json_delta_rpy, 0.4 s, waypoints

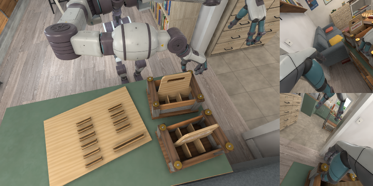R 715 234 918, 3 2 -100, 40 92 3, 41, tips 21 27 153, 34 88 154, 9 89 154. L 679 498 1046, 0 1 -100, -100 -1 0, 119, tips 21 14 152, 30 -130 154, 6 -130 154. Camera 1088 -155 1523, -49 11 -86, 34 94 -7

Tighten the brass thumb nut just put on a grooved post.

{"right": {"position": {"x": -3.1, "y": -1.1, "z": -0.8}, "rotation": {"roll": 1.1, "pitch": 0.4, "yaw": 31.7}, "thumb": {"thumb_x": -0.3, "thumb_y": -0.2, "thumb_z": 0.2}, "index": {"index_x": 0.0, "index_y": -0.2, "index_z": 0.0}, "middle": {"middle_x": -0.2, "middle_y": 0.6, "middle_z": 0.1}}, "left": {"position": {"x": 0.4, "y": -0.5, "z": -0.1}, "rotation": {"roll": -0.3, "pitch": 0.2, "yaw": -0.3}}}
